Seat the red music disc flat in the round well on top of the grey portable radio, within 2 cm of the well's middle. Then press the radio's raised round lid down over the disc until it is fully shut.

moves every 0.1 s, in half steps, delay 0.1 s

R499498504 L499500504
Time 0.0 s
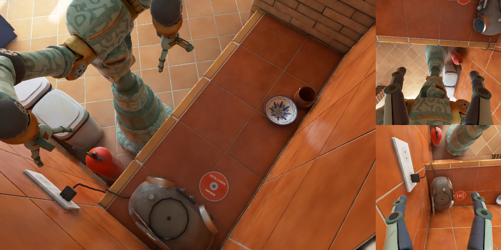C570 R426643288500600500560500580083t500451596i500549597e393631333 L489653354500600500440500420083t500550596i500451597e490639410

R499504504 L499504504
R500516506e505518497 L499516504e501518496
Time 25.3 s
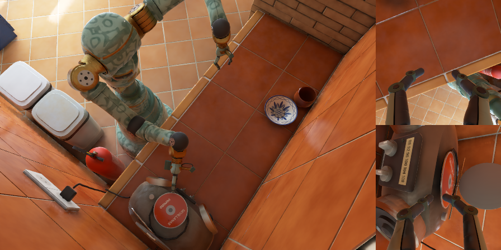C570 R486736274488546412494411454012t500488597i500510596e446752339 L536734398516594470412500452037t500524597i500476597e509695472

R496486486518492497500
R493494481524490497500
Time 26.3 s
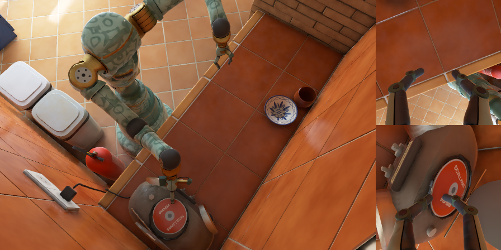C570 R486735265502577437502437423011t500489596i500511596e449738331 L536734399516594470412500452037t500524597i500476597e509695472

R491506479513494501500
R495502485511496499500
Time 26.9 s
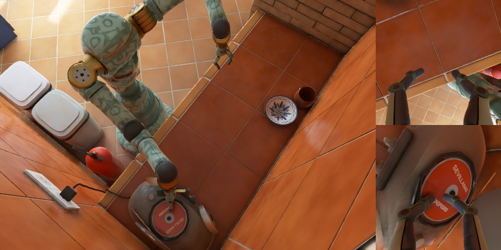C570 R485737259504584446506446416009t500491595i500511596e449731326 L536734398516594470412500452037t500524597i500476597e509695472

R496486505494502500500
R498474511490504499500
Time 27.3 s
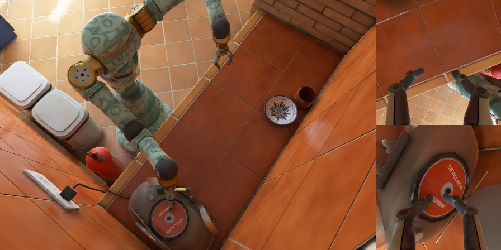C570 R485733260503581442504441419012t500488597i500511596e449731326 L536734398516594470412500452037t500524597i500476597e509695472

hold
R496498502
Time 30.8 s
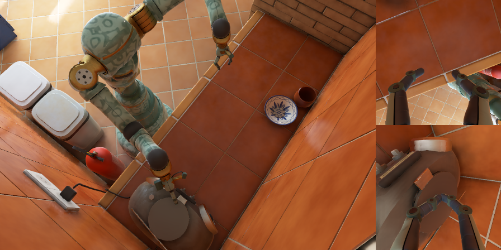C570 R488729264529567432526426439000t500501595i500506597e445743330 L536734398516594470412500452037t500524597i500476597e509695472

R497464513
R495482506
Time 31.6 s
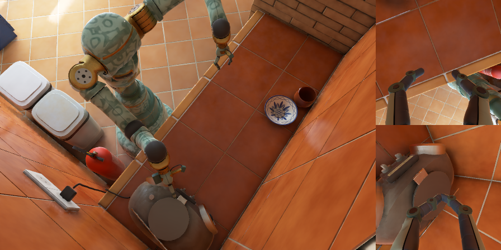C570 R487721269529567432526426439000t500500595i500506597e448740330 L536734398516594470412500452037t500524597i500476597e509695472

R474466576t500457503i500541501
R473464583t500457498i500544499
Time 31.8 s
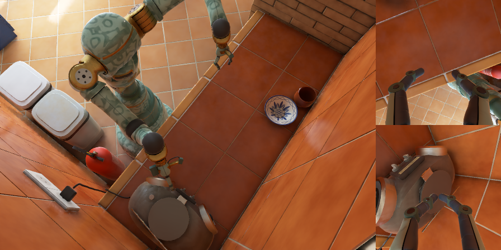C570 R485718276530567432526426439013t500487600i500511599e448741331 L536734398516594470412500452037t500524597i500476597e509695472

R476464580t500472495e531498538
R482472561t500488496e537492546
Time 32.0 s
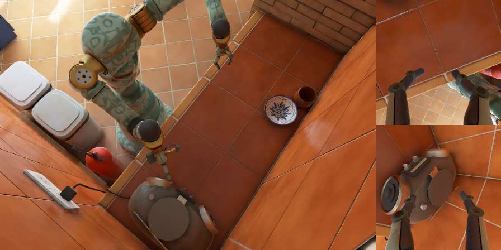C570 R483715285529567432526425439072t500458599i500541600e449742334 L536734398516594470412500452037t500524597i500476597e509695472

R487480539e533490542
R491490519e519492527
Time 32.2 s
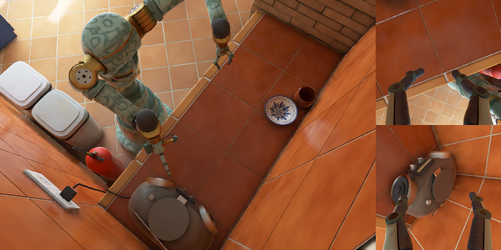C570 R481712291530567432526426439083t500451597i500548597e454741339 L536734398516594470412500452037t500524597i500476597e509695472

hold
hold
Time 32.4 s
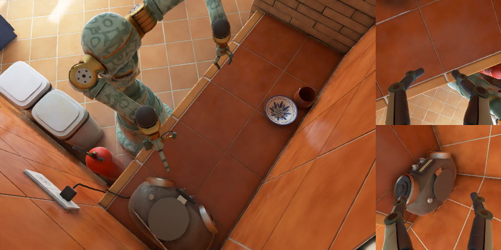C570 R481711292530567432526426438083t500451596i500549597e456740342 L536734398516594470412500452037t500524597i500476597e509695472

hold
hold
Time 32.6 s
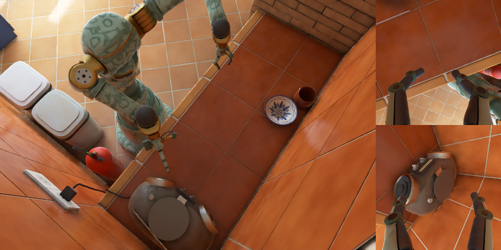C570 R481711292529567432526426438083t500451596i500549597e456740342 L536734398516594470412500452037t500524597i500476597e509695472

hold
hold
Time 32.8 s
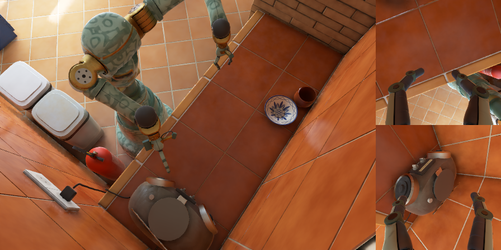C570 R481711292529567432526426438083t500451596i500549597e456740342 L536734398516594470412500452037t500524597i500476597e509695472

hold
hold
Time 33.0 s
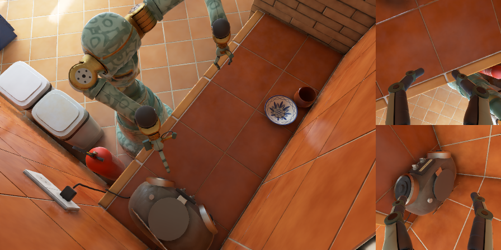C570 R481711292529567432526426438083t500451596i500549597e456740342 L536734398516594470412500452037t500524597i500476597e509695472

hold
hold
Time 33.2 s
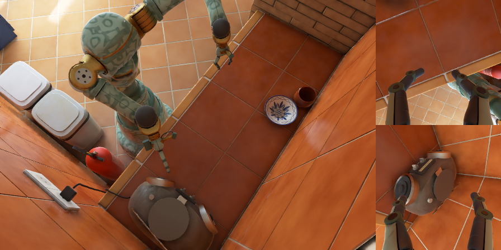C570 R481711292529567432526426438083t500451596i500549597e456740342 L536734398516594470412500452037t500524597i500476597e509695472

done
